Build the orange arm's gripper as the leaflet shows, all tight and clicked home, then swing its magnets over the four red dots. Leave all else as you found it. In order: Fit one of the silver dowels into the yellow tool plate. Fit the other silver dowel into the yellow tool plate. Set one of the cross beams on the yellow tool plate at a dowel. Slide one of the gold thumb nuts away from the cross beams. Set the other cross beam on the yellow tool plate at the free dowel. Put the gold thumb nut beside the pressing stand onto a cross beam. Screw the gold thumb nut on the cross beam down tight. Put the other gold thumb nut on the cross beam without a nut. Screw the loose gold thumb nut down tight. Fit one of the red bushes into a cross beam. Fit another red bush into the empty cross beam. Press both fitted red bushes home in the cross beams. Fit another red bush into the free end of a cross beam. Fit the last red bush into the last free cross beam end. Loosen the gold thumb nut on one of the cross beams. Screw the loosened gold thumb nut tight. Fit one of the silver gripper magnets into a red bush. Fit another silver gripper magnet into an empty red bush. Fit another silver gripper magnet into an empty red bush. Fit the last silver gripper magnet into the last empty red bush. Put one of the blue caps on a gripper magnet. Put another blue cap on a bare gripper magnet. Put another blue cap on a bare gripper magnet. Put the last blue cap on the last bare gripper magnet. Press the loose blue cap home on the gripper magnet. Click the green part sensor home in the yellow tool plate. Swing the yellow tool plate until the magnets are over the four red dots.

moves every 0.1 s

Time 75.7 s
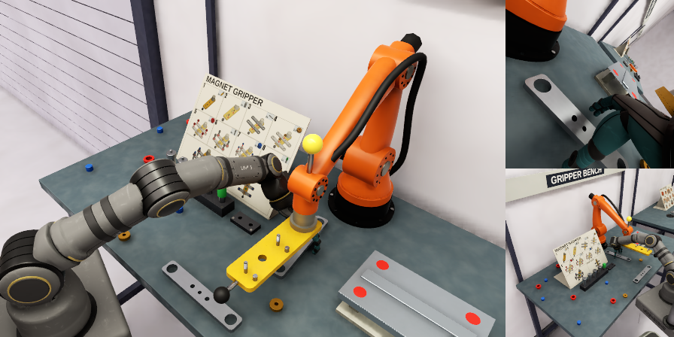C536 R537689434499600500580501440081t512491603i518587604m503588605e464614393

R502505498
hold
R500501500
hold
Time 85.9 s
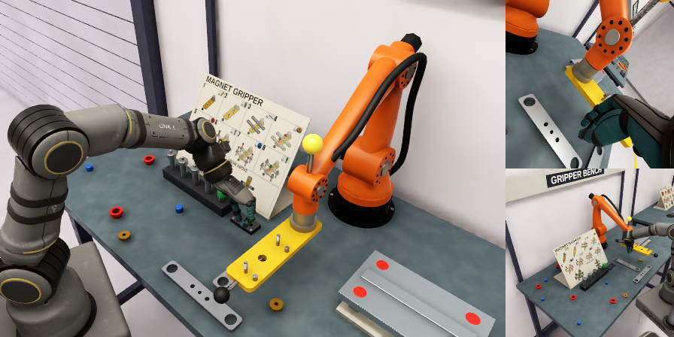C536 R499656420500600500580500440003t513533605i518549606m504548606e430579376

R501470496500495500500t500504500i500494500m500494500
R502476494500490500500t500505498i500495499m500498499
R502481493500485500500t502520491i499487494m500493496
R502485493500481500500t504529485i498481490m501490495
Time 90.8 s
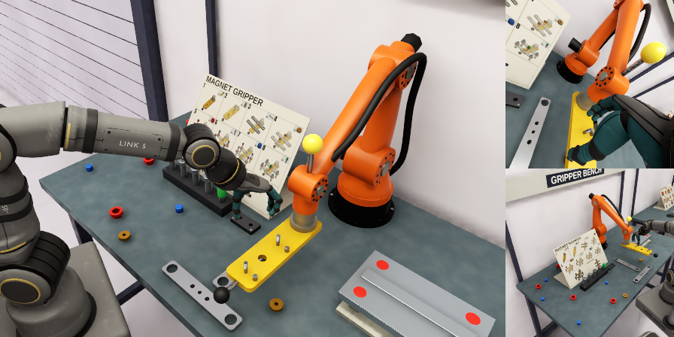C536 R505640408499600500597501523058t513504605i517574605m503574605e410575372

R491501512500524500500
R490501511500524500500
R491503511500525500500
R493505511500525500500
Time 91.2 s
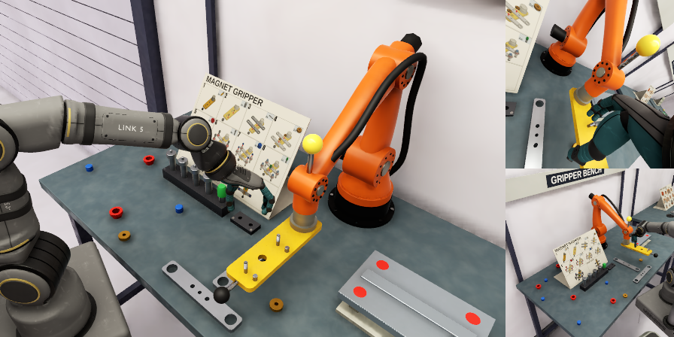C536 R502641412499600500600501496058t513504605i517574605m503574605e409575373

R495508511500525500500
R498511511500524500500
R499514511500524500500
R500516511500524500500
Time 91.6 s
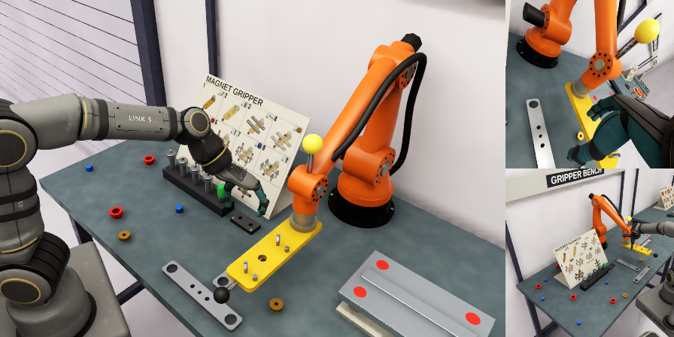C536 R501644415499600500596501471058t513504605i517574605m503574605e416575375

R500517511500524499500e534507504
R500517511500524499500
R500518510500524499500
R500519510500522500500
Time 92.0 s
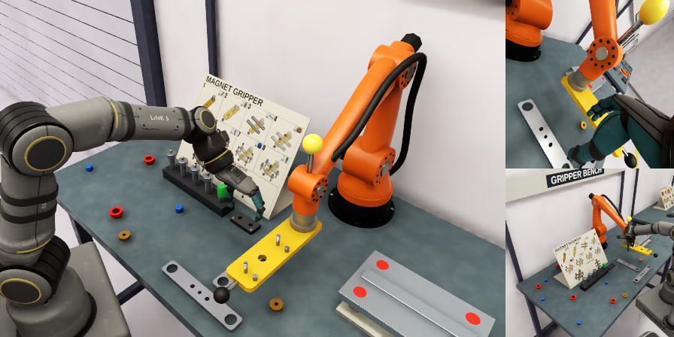C536 R501650419500600500582500443058t513504605i517574605m503574605e427578376

R501523509500519500500
R501529507500513500500
R501535505
R501541504
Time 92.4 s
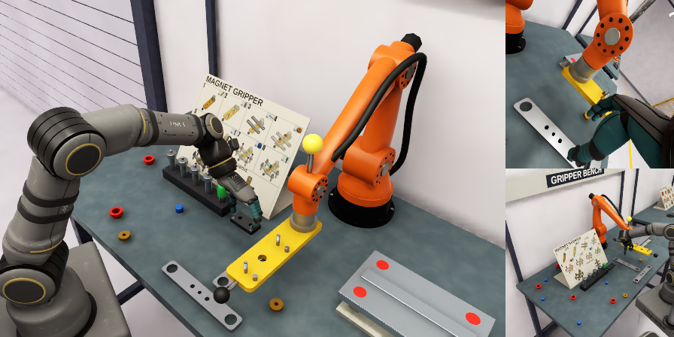C536 R501659422500600500571500430058t513504605i517574605m503574605e436582380

R503543503
R504544502
R506544501
R509543498
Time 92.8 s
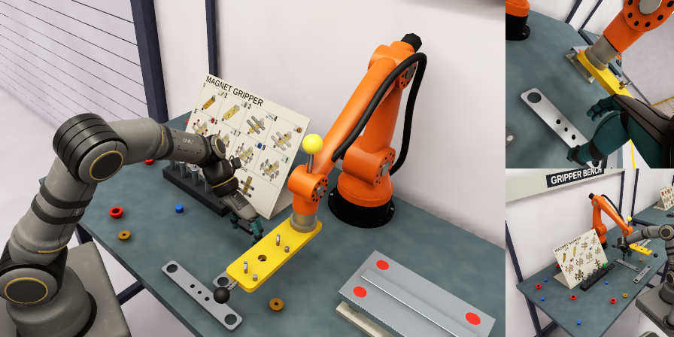C536 R502672423500600500571500429058t513504605i517574605m503574605e443587383

R512540494
R512534492e520515502
R510527493
R507521496
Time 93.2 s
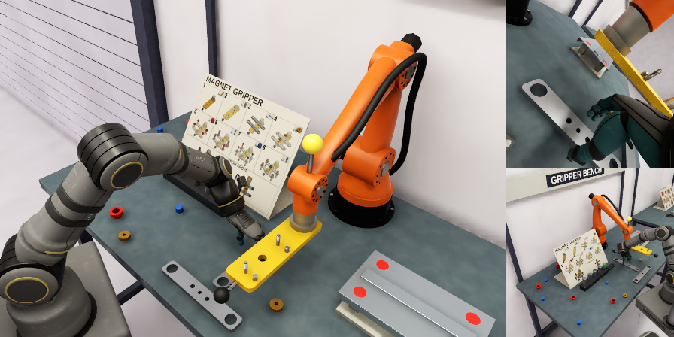C536 R506686421500600500571500429058t513504605i517574605m503574605e450592385

R504515498
R502509500
R501504500
R500501500
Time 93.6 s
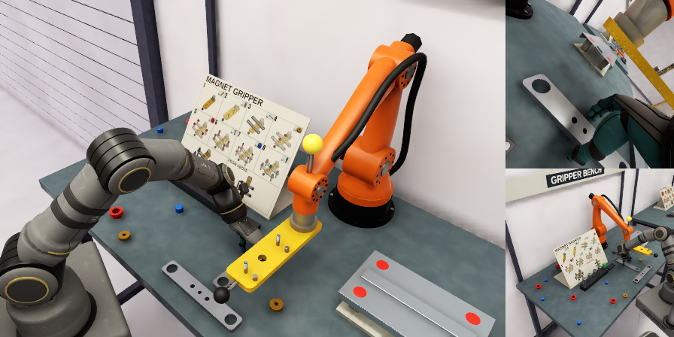C536 R507690421500600500571500430058t513504605i517574605m503574605e452594386

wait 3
R500500499
R500501499
R500503499
R500503500
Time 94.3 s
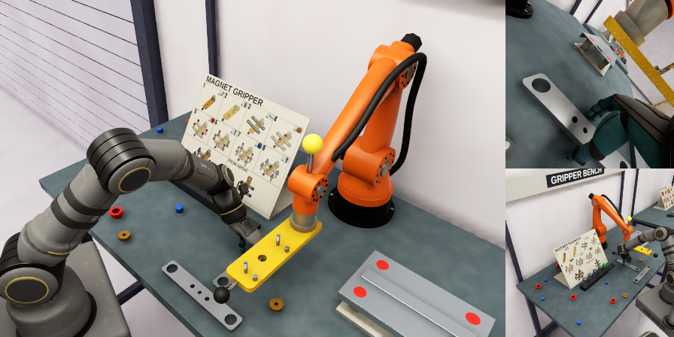C536 R506690421500600500571500429058t513504605i517574605m503574605e452594386

R499503500
R499502500
R500502499
hold
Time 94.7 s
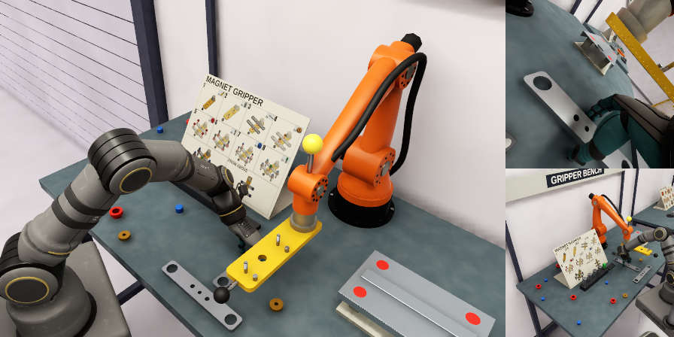C536 R506691421500600500571500430058t513504605i517574605m503574605e452594386

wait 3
Rt500504500i500495500m500495500
hold
hold
Rt500504500i500495500m500495500
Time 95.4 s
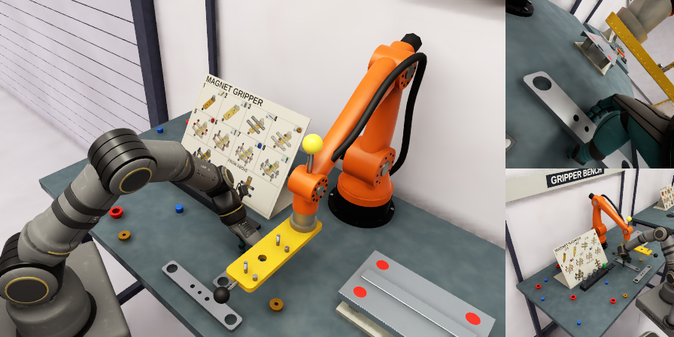C536 R506691421500600500571500430052t513505605i517569605m503570605e452594386

Rt500504500i500495500m500495500
Rt500504500i500495500
Rt500505500i500495500m500495500
Ri501495500m500495500
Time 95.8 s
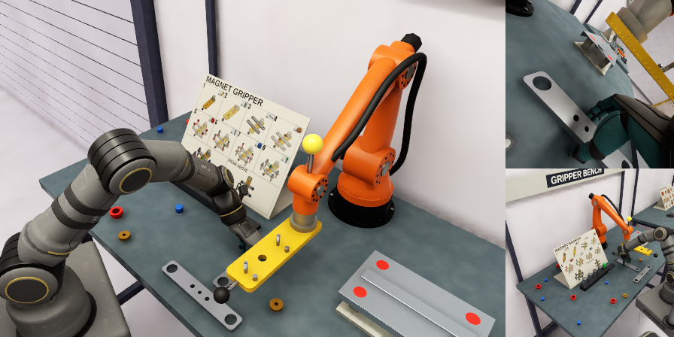C536 R506691421500600500571500430044t513508605i517564605m503565605e452594386

Rt500505500i501500500
Rt500505500m500495500
Rt500505500m500501500
Rt500505500m500501500
Rt500505500
Rt500506500
R500500499
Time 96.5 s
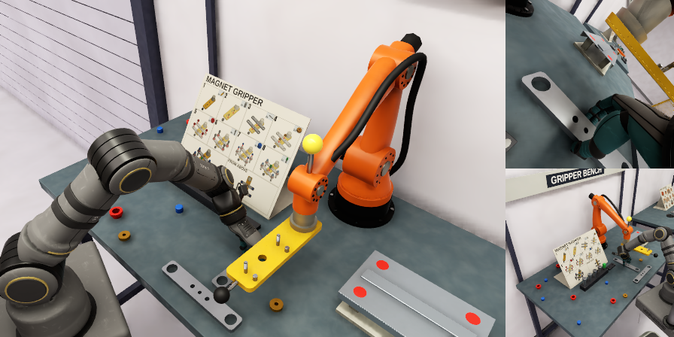C536 R506691421500600500571500430039t513512605i518564605m503563605e452594386

R501498499t500506500
R501496499i499497500m500499500
R501494499t501515497i499490498m500495499
R500493500t502523493i499484496m500491497
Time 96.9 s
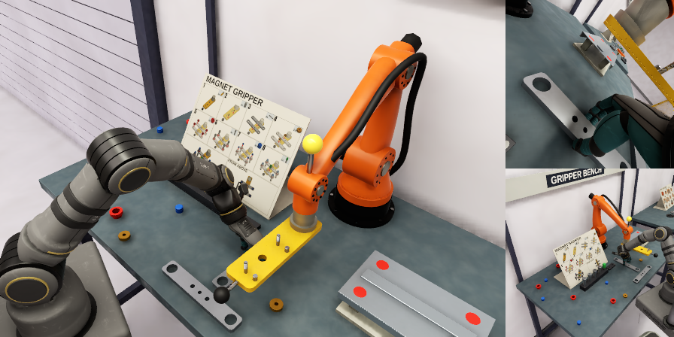C536 R506690421500600500571500430034t513517605i517563605m503563605e452594386

R500494500t502526492i500483496m500490497
R501495500t502527491i500482495m500488496
Rm500488497
hold
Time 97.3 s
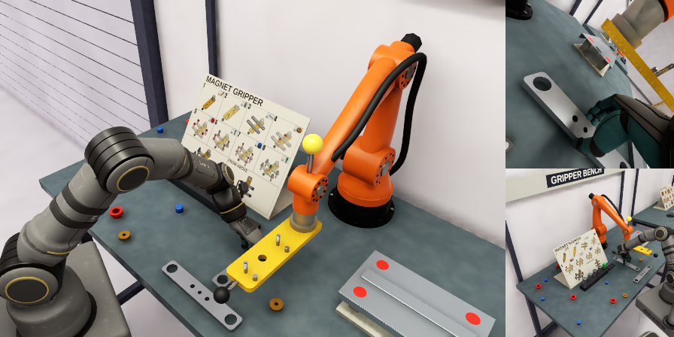C536 R506689421500600500571500430032t513518604i518562605m503562605e451593385

hold
R500498500
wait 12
R500500499
R500502499
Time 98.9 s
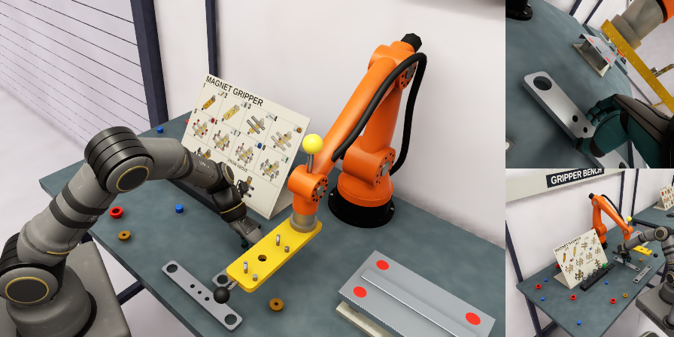C536 R506689421500600500571500430032t513517604i518562605m503562605e451593385

R500503499
R500503499
R500503499
R500503499
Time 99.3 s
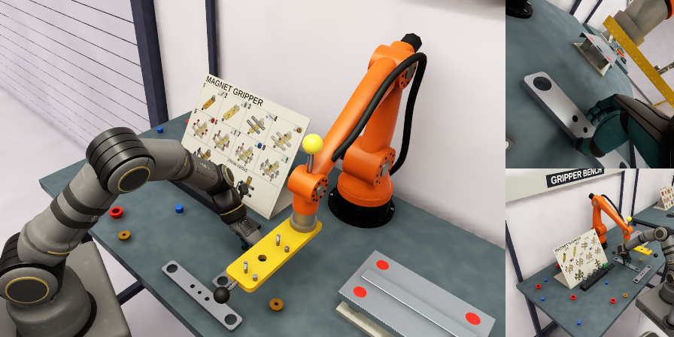C536 R506690421500600500571500429032t513517604i518562605m503562605e452594386

hold
R500501500
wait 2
R500501500t500514497i499491498m501494498
Rt500499500i500499500m500499500
Ri500501500m500501500
Rt500499500i500502500m500502500
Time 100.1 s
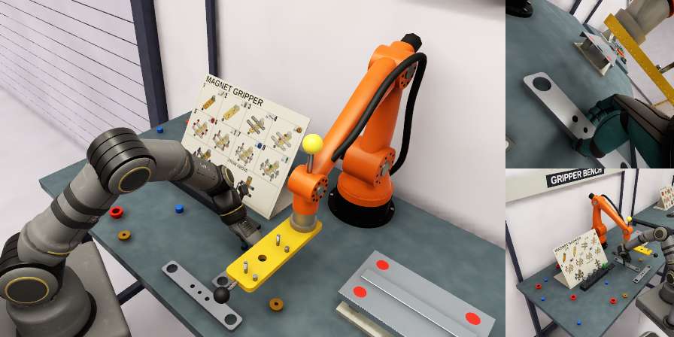C536 R506691421500600500571500429035t513515605i518563605m503563605e452594386

Rt500499500i500502500m500502500
Rt500498500i500503500m500503500
Rt500494500i500505500m500505500
Rt500496500m500503500
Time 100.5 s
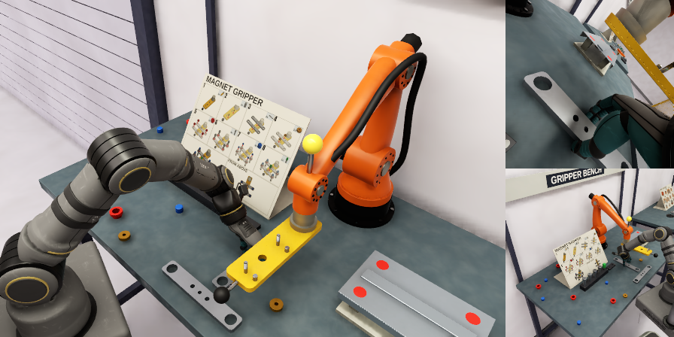C536 R506691421500600500571500430043t513512605i518568605m503568605e452594386

Ri500502500
Ri500499500
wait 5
R501501499
hold
R501502500
hold
R500501500
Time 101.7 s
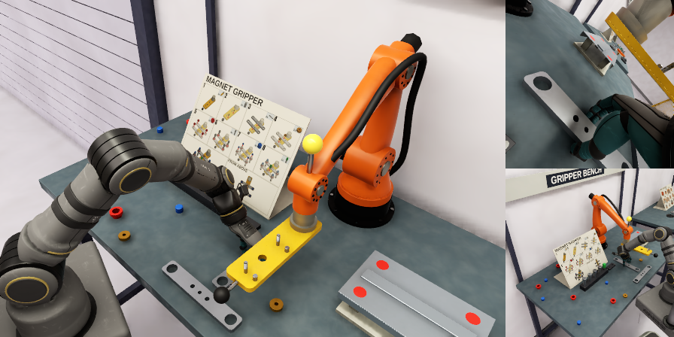C536 R506691421500600500571500429044t512511605i518568605m504568605e452594386

Rt500501500m501499500
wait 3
Rt500505500i500495500m500495500
hold
Ri500495500
Rt500505500i500498500m500495500
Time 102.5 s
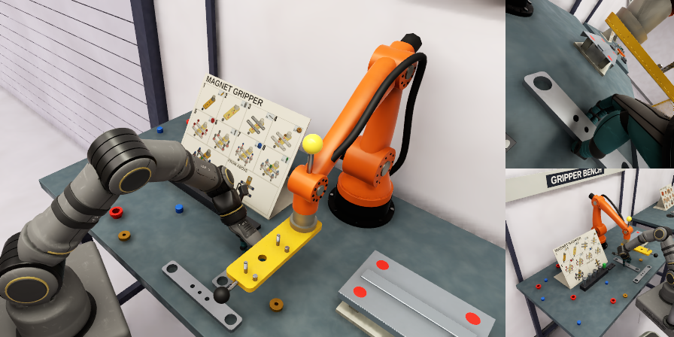C536 R506691421500600500571500430038t512513605i518564605m504564605e452594386

Ri500501500m499500500
Rt500505500
Rt500504500i500498500m500499500
Rt501510498i500493499m500496499
Rt502517496i500488498m500493498
Rt502518496m500493498
Rt501518496i499489498m500493499
Ri499489498
hold
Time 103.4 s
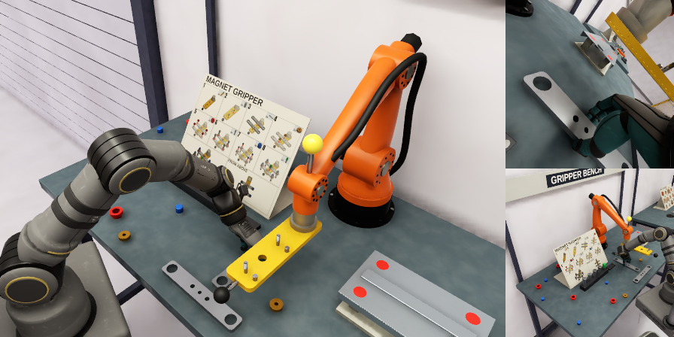C536 R506691421500600500571500430033t512516604i518561605m503561605e452594386

hold
R500499500
R500497500
R500493500
R499490500
R498488500
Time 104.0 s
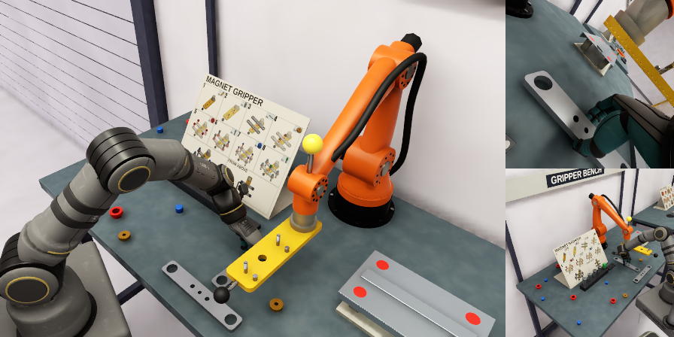C536 R506690421500600500571500430033t512516604i518561605m503562606e451593386

R496488501
R494487502
R492489502
R493490501
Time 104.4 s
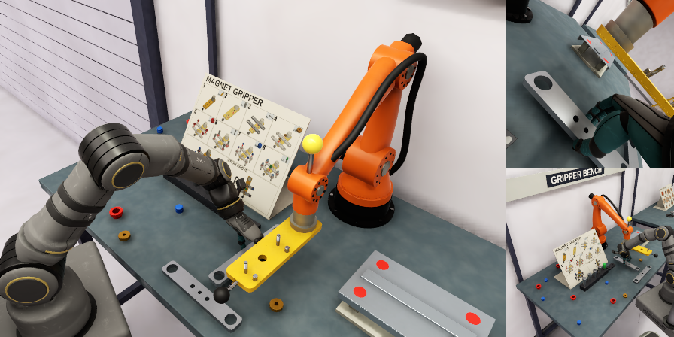C536 R505686421500600500571500430033t512516604i518561605m503562606e449591385

R494492501
R496494501
R497495501
hold
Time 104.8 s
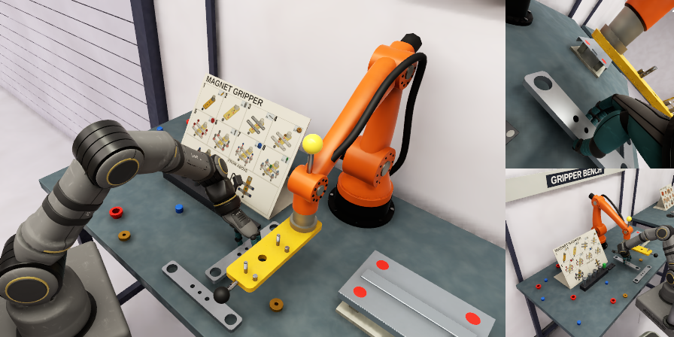C536 R503684422500600500571500430033t512516604i518561605m503562606e447590385

R499498500
hold
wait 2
R500497499
R499494499
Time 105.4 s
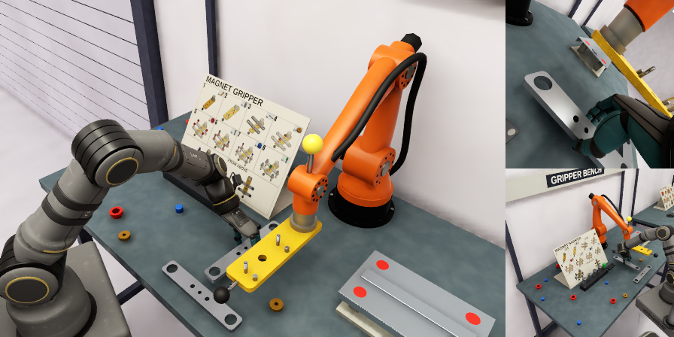C536 R502683422500600500571500430033t512516604i518561605m503562606e447590385

R498491499
R498489499
R498487499m501493497
R498485499
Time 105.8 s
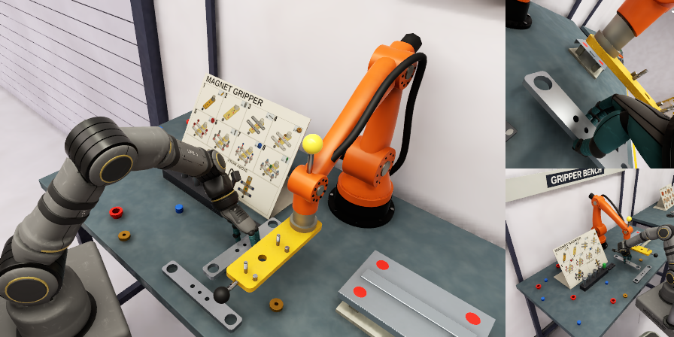C536 R501680422500600500571500430033t512516604i518561605m503561605e445588384

R498485500
R499485500
R499486500
R499485499
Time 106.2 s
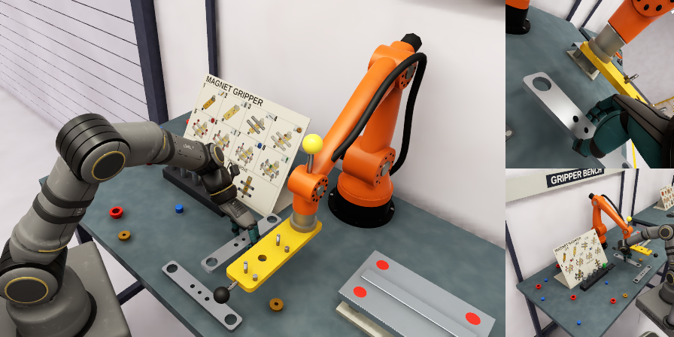C536 R501676422500600500571500430033t512516604i518561605m504561605e443586383

R499486499
R499487500
R500490500
R500493499
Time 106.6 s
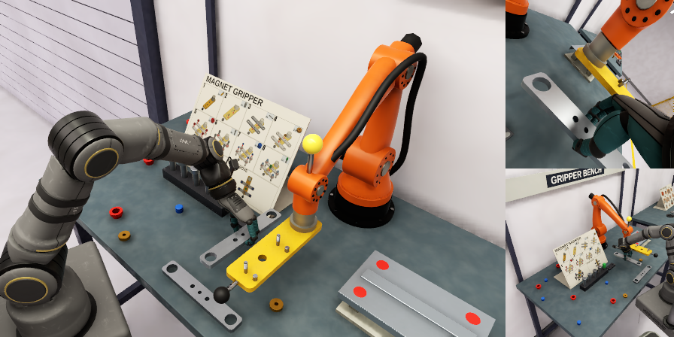C536 R500672422500600500571500430033t512516604i518561605m504561605e441585382

hold
hold
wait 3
R500496500
R500493500
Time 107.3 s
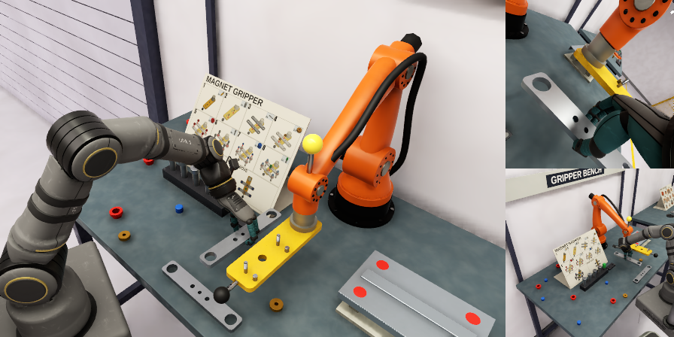C536 R500671422500600500571500430033t512516604i518561605m504561605e440584382

R499488499e497498495
R499485499
R500482498
R500480498
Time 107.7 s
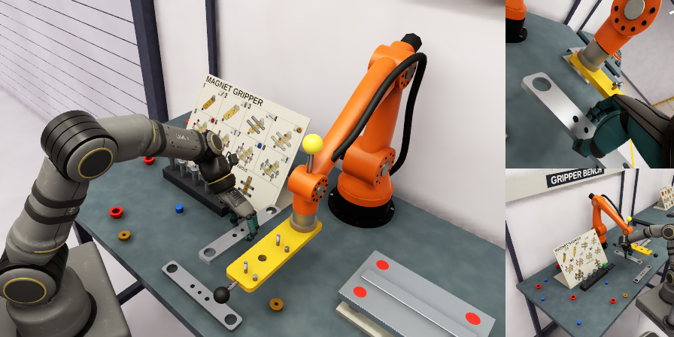C536 R500667421500600500571500430033t512516604i518561605m504561605e439583381

R500479497
R499479497
R500479497
R500479498
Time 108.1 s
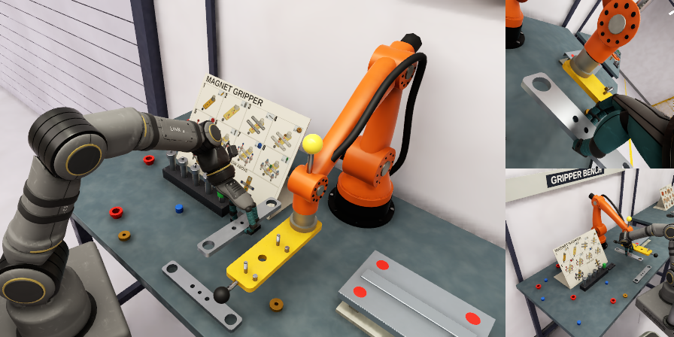C536 R500661421500600500571500430033t512516604i518561605m504561605e435581379

R500478499
R499478499
R499479499
R500480498
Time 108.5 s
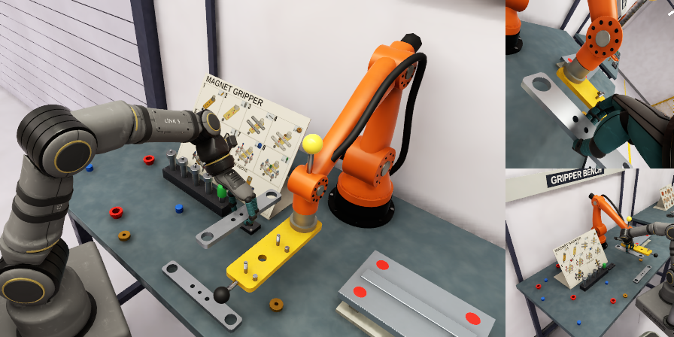C536 R500653420500600500571500430033t512516604i518561605m504561605e432580379

R501483497500498500500
R501486496500495500500
R501489495500492500500
R500491496500490500500
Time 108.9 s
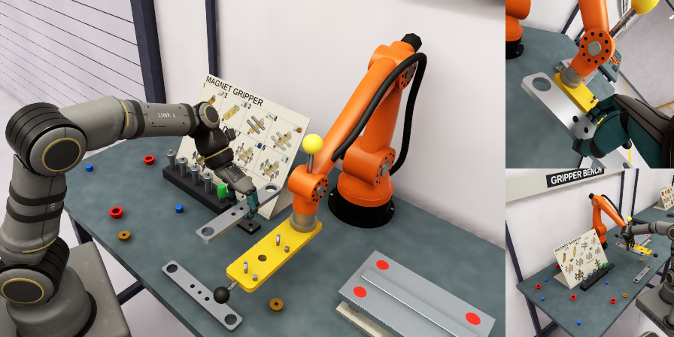C536 R500649419500600500574500433033t512516604i518561605m504561605e429579377

R501492496500489500500
R501493496500488500500
R502494496500488500500
R502494496500488500500
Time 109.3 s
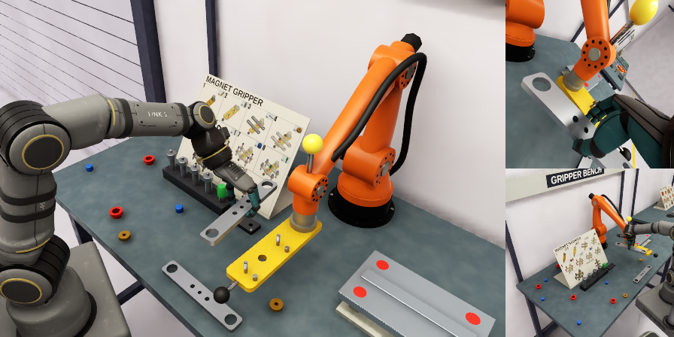C536 R500647418500600500582500443033t512516604i518561605m504561605e424577376

R502494496500488500500
R502494496500488500500
R501494496500488500500
R501494496500489500500
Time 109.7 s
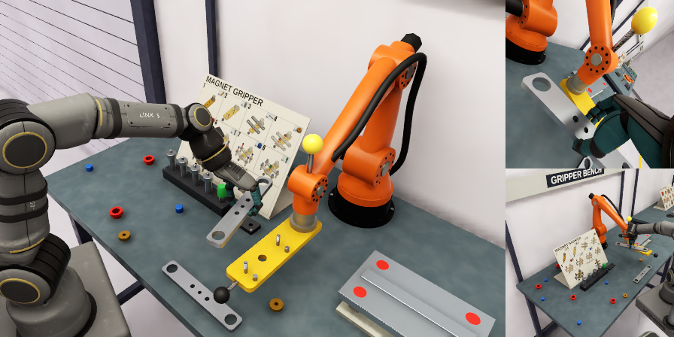C536 R500645417500600500589500454033t512516604i518561605m504561605e419576375

R502494496500489500500
R502495496500489501500
R503494496500488501500
R503494496500488500500
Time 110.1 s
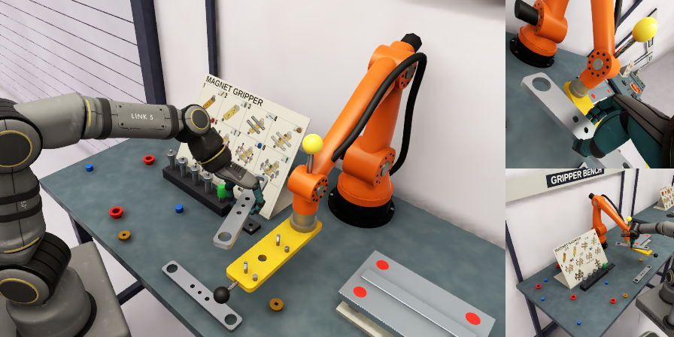C536 R501643416499600500594501467033t512516604i518561605m504561605e415575375

R503494496500488500500
R503495496500488500500
R504495495500488500500
R504496495500488500500
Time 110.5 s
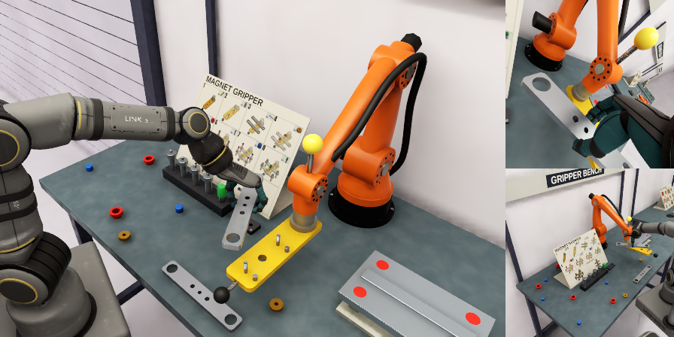C536 R501642415499600500598500479033t512516604i518561605m504561605e412575374

R504497495500488500500
R504498496500488500500
R504499496500489500500t502518496i500489497m499493498
R504500495501489500500
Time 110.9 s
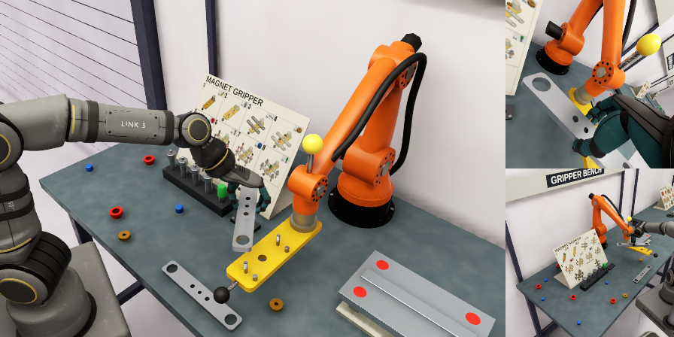C536 R502641413500600500600500493033t512516604i518561605m504561605e410575374

R504500495501488500500
R504500495500488500500
R505499496500488500500
R505499497500488500500
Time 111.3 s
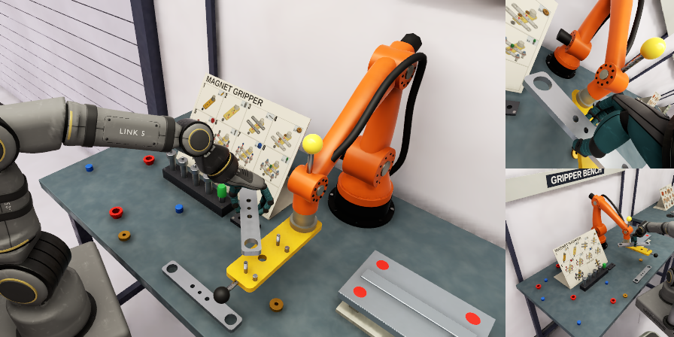C536 R503642412499600500600501508033t513516604i518561605m503561605e410575373

R505498496500488500500
R505498496500489500500
R505499496500489500500
R505499496500489500500
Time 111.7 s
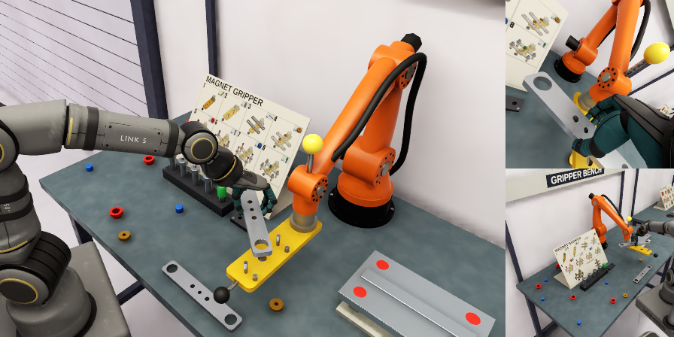C536 R505641410499600500598501521033t513516604i518561605m503561605e410575373

R505499497500488500500
R505499496500488500500
R505499496500488500500
R505499495500488499500
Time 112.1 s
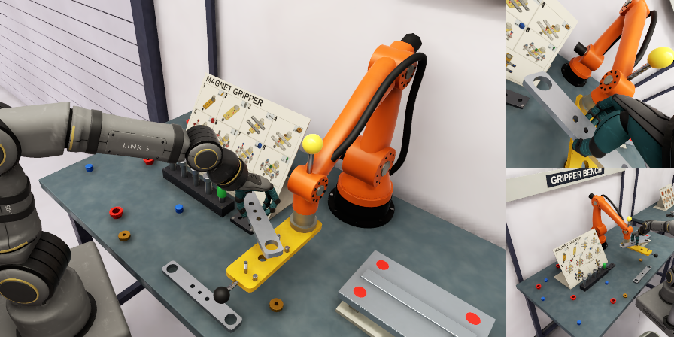C536 R506642409500600500594501535033t513516604i518561605m503561605e412575372

R505499495501488500500
R505499496501488500500t500518496m501494499
R505500496500488500500
R505500497500488500500
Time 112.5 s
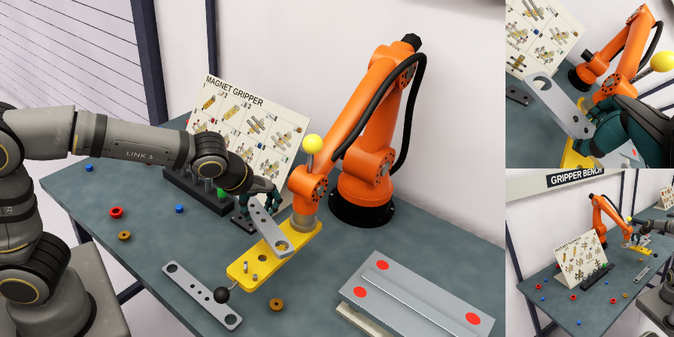C536 R508642408500600500588500547033t512516604i518561605m503561605e414575372

R505500496500489500500
R505499496500489500500
R505500496500489500500
R505499496500488500500
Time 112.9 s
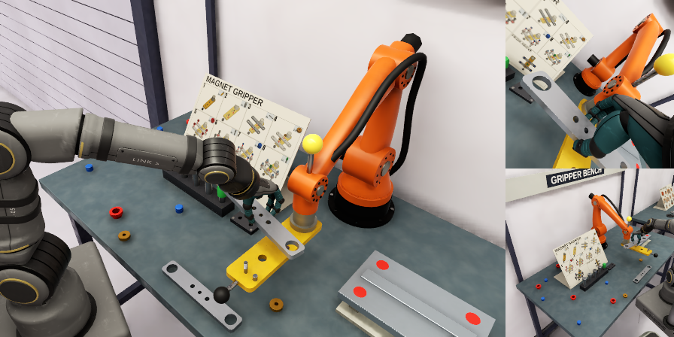C536 R509642406500600500581500559033t512516604i518561605m503562606e417575371

R505499497500488500500
R505499497500488500500
R506499496500489499500
R508500494501490499500
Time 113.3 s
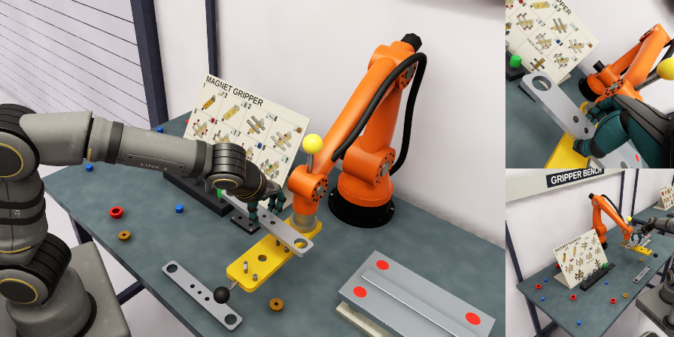C536 R511642405500600500572500569033t512516604i518561605m503562606e420576371

R512501494501493500500
R515502494
R517503494
R517505493t503518496m500493498
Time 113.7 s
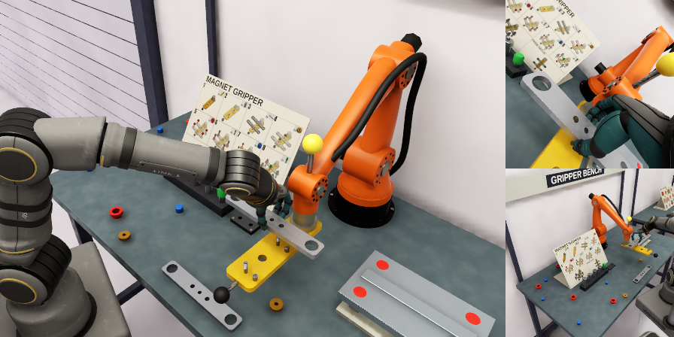C536 R515642403500600501568499574033t512516604i518561605m503562606e425577370

R513507494
R509508496
R504507498
R502505500
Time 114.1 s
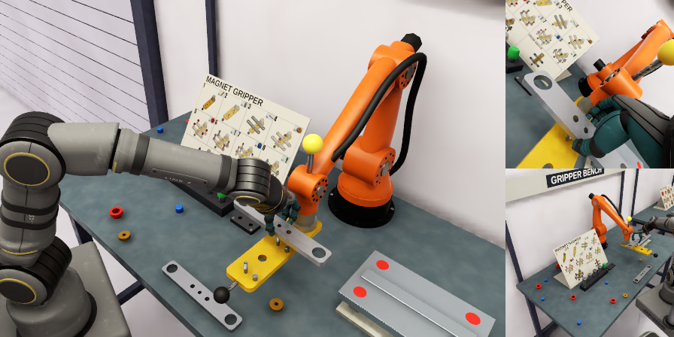C536 R519645402500600501568499573033t513516604i518561605m503561605e429578370

R500503500
hold
hold
hold
hold
